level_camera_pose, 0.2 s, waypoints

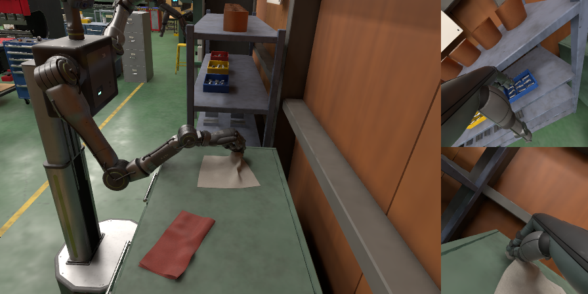R 109 593 1096, 63 76 16, 74 -65 18, 0, tips 16 50 149, 28 55 148, 8 61 150, -12 51 66, -26 49 60. L -250 211 1701, 0 100 0, -100 0 2, 114, tips 18 13 147, 25 -124 148, 5 -125 149, -15 -125 145, -33 -123 122. Camera 1707, 2 47 88, 100 -5 0
R527648524563576516574435518000t500500500i500500500m500500500r500500500l500500500 L438553675500600500400500502114t500500500i500500500m500500500r500500500l500500500

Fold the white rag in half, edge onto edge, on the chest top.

R528649524562577516574436518025t502484499i501522501m499516499r500497510l501498509
